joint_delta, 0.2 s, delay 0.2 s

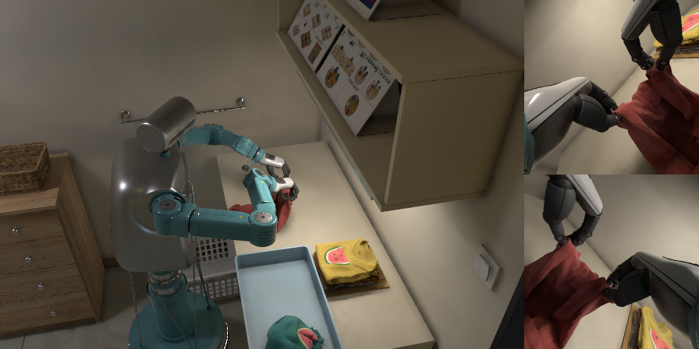R joints 96 24 -94 114 32 -76 84, 538 -4 156, 25 8 -96, 93 26 27, 0, tips 16 43 122, 21 57 124, 4 56 124. L joints 66 41 -60 124 28 -79 56, 538 123 156, 26 -6 -96, -94 23 -26, 2, tips 16 -40 123, 21 -58 125, 4 -57 124. Torso joints 261. Base. Camera 176 -1433 1378, 14 79 -60, 98 -20 -3

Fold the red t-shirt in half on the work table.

R499500499494500505498500t501510496i499491497m500499500 L500498499494500504498498t500487495i499511496m499503499 B421498500
